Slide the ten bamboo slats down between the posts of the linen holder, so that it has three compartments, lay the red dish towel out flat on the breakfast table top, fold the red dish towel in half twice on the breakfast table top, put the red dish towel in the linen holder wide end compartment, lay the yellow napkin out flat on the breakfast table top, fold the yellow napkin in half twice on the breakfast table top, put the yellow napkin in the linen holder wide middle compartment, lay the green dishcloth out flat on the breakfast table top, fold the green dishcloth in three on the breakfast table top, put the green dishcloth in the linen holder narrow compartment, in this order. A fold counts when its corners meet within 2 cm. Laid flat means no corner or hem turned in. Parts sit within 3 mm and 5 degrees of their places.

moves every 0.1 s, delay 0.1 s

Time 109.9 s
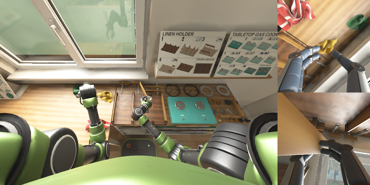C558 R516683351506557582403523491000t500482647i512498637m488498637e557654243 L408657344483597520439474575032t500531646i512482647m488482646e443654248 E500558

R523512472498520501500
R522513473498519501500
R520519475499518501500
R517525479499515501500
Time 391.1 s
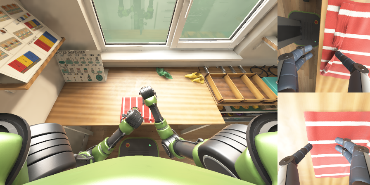C558 R510680345500600498506498400060t500461645i512538646m488538646e548654256 L492676300500600494497506600060t500539645i512462646m488462647e431653235 E500558

R501499497t500496500i500504500m500504500 L497499504t500504500i500496500m500496499
R502499496500501500500t500487500i500513500m500512500 L494499509501500500500t500513500i500488500m500487499
R504499494500502500500t500480500i500520500m500520500 L491500517t500520500i500480500m500480500
R505499493501503500500t500480500i500521500m500520500 L488500523t500520500i500479500m500479500
R506499491501504500500 L484500532501500500500i500486500
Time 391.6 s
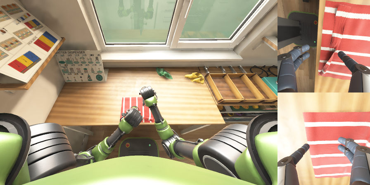C558 R511679344500600498506498400083t500449646i512549647m488549647e549654256 L491676302500600495497505600083t500551645i512451647m488451647e432653235 E500558

R507499489501504500500 L480500539502500500500
R508499488501505500500 L477500543
R508500487500505500500m500501500 L476501543t500501500
R508502488500505500500 L475502543502500500500
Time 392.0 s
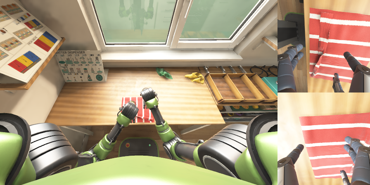C558 R513679341500600499501499400109t500436646i512563647m488562647e550654252 L485676313501600496497504600109t500563645i512437647m488437647e436654236 E500558

R507505489500504500500 L474502544503500500500
R505510491 L474503544
R503512494 L476505542
R501513496 L482512532502500501500
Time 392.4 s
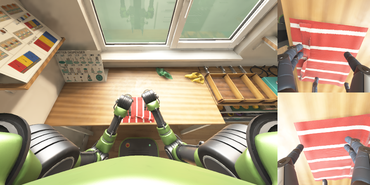C558 R515681338500600499497499400109t500436646i512563647m488563647e552654249 L477677327501600497497503600110t500564645i512437647m488437647e441654241 E500558

R501512498 L489520519
R500510499 L495522508
R500507499 L499519502
L500512500
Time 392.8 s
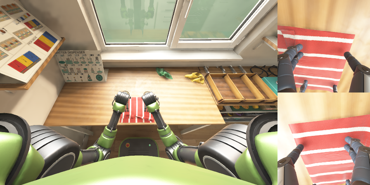C558 R515685337500600499496499400109t500436646i512563647m488563647e553654247 L473682336500600498497502600110t500564645i512437647m488437647e443654243 E500558

hold
R500501499
hold
hold
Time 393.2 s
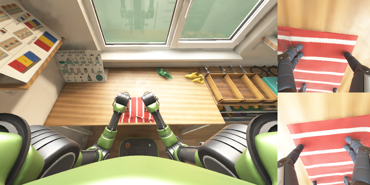C558 R515686337500600499496499400109t500436646i512563647m488563647e553654247 L473686336500600499497501600110t500564645i512437647m488437647e442654243 E500558

hold
L500500499
R500500498 L500500498
R500500496 L500500495
R500500492 L500500491
R500500487 L499500485
R500500482 L499499481
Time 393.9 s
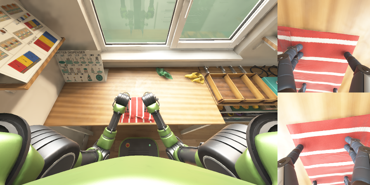C558 R515686336500600499496499400110t500436646i512563647m488563647e554654246 L473686335500600499497501600110t500564645i512437647m488437647e442654241 E500558

R500500478 L500499478
R499500476 L501499477
R500500475 L500500477
R500500475 L500500477
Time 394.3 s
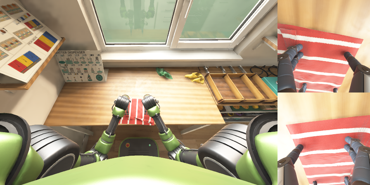C558 R515686330500600499496499400110t500435645i512563647m488563647e556654241 L473686329500600499497501600110t500564645i512437647m488437647e439654236 E500558

R500499476 L500501477
R499500476 L501500477
R499500476t500501500 L501500476
R499500477 L501500477
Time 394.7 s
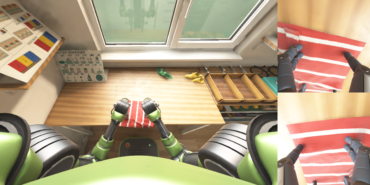C558 R515686323500600499496499400110t500435645i512563647m488563647e560654236 L473686322500600499497501600110t500564645i512437647m488437647e436653231 E500558

R500500480 L500500479
R500500484 L499500483
R500500490 L499499489
hold
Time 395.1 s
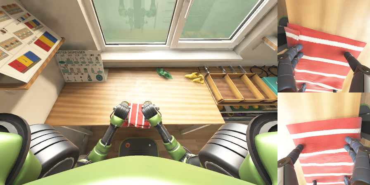C558 R515686317500600499496499400110t500436645i512563647m488563647e564653233 L473686316500600499497501600110t500564645i512437647m488437647e432652226 E500558

hold
hold
hold
hold
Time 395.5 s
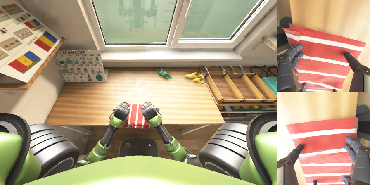C558 R515686316500600499496499400110t500436645i512563647m488563647e564653232 L473686314500600499497501600110t500564645i512437647m488437647e432651225 E500558

hold
hold
hold
hold
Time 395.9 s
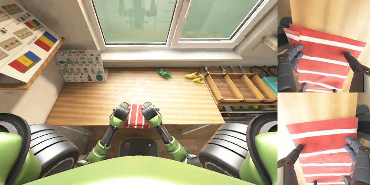C558 R515686316500600499496499400110t500436645i512563647m488563647e564653232 L473686314500600499497501600110t500564645i512437647m488437647e432652225 E500558

hold
hold
hold
hold
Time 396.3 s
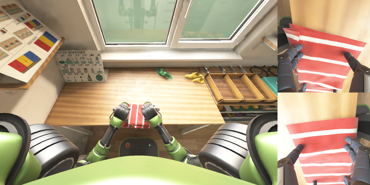C558 R515686316500600499496499400110t500436645i512563647m488563647e564653232 L473686314500600499497501600110t500564645i512437647m488437647e432652225 E500558

hold
hold
hold
L500501499
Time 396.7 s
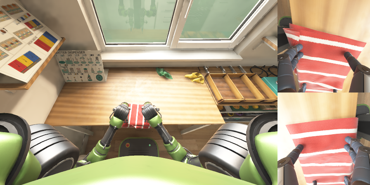C558 R515686316500600499496499400110t500436645i512563647m488563647e564653232 L473686314500600499497501600110t500564645i512437647m488437647e432652225 E500558

hold
L500501496
L500501494
L500501489
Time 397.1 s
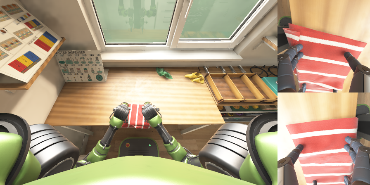C558 R515686316500600499496499400110t500436645i512563647m488563647e564653232 L473686314500600499497501600110t500564645i512437647m488437647e432651225 E500558

L500501486
L500500482
L499500481
L500500483t500499501
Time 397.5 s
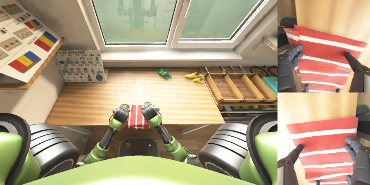C558 R515686316500600499496499400110t500436645i512563647m488563647e564653232 L473686311500600499497501600110t500565645i512437647m488437647e429650222 E500558

Rt500500501 L500500487
L500500492t500498501
hold
hold
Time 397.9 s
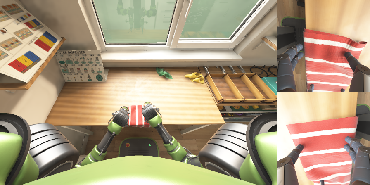C558 R515686316500600499496499400110t500436646i512563647m488563647e564653232 L473686306500600499497501600111t500565646i512437647m488437647e426649220 E500558

Rt500502500i500498500m500498500 Lt500498500
Rt500505501i500495501m500495501
Rt500509501i500492501m500492501 Lt500497500
Ri500494501m500494501
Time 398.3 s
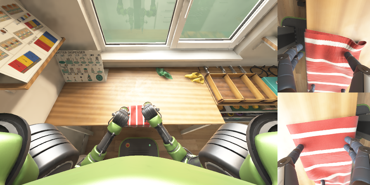C558 R515686316500600500496500400107t500437646i512561647m488561647e564653232 L473686306500600499497501600110t500564645i512437647m488437647e426649219 E500558

Rt500504500i500497500m500497500
hold
Lt500499501
Rt500500499
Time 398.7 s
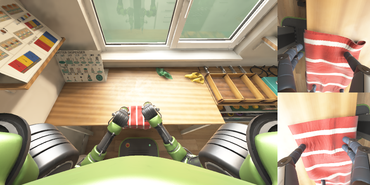C558 R515686316500600499496499400098t500442647i512557647m488557647e564653232 L473686306500600499497501600109t500563645i512437647m488437647e426649220 E500558

Rt500499500 Lt500500501
Rt500499500
hold
hold
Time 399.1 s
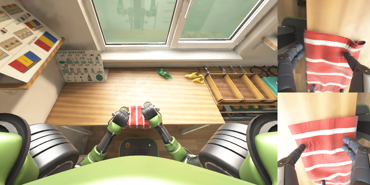C558 R515686316500600499496499400099t500441646i512557647m488557647e564653232 L473686306500600499497501600109t500563646i512437647m488437647e425649220 E500558

hold
Lt500500499
hold
Ri500500499
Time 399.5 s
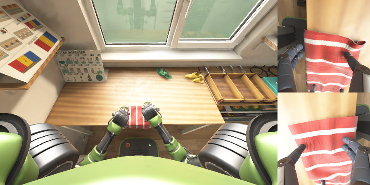C558 R515686316500600499496499400099t500441646i512557647m488557647e564653232 L473686306500600499497501600109t500563646i512437647m488437647e425649220 E500558

Rm500500499
hold
hold
Lt500501500
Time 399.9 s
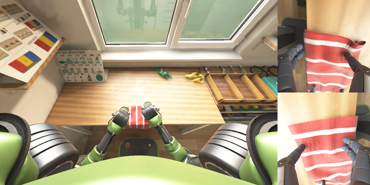C558 R515686316500600499496499400098t500441646i512557646m488557647e564653232 L473686306500600499497501600109t500564645i512437647m488437647e426649220 E500558

hold
hold
hold
hold
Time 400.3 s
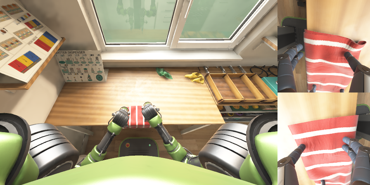C558 R515686316500600500496499400098t500441646i512557646m488557646e564653232 L473686306500600499497501600110t500564645i512437647m488437647e426649220 E500558

hold
hold
Lt500500501
hold
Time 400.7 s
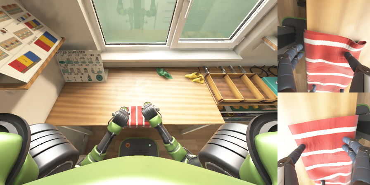C558 R515686316500600500496499400099t500441646i512557646m488557646e564653232 L473686306500600499497501600110t500564645i512437647m488437647e426649220 E500558

hold
hold
hold
Lt500499500
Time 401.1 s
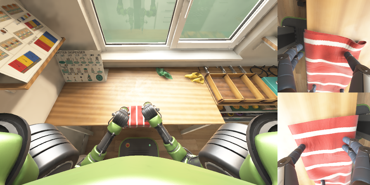C558 R515686316500600500496500400099t500441646i512557646m488557646e564653232 L473686306500600499497501600110t500564646i512437647m488437647e426649220 E500558

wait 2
Lt500500499
hold
R500499500496500500500 L501499500496499500500
R500498500493500500500 L501497502493500500500t500499500
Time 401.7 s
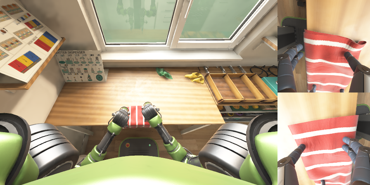C558 R515686316500600500496499400099t500441646i512557646m488557646e564653232 L473686306500600499497501600110t500564645i512437647m488437647e426649220 E500558

R500497501493500500500 L500497506493500500500
R500498501495500500500 L500498510
R500500502t500497499i500504500m500504500 L500500511t500499501
R500501505t500494499i500506500m500506500 L501500511
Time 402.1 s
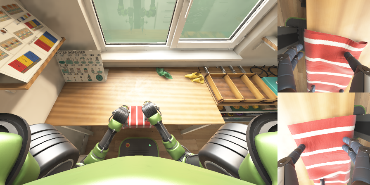C558 R515685316500600494496494400099t500441646i512557646m488557646e562653234 L473685307500600493497507600109t500563645i512437647m488437647e429651223 E500558

R500501509t500493499 L500500512499500500500
R500501514t500494499 L499500514t500501500
R501501518 L499501519t500502500
R501500522t500497500 L499501522
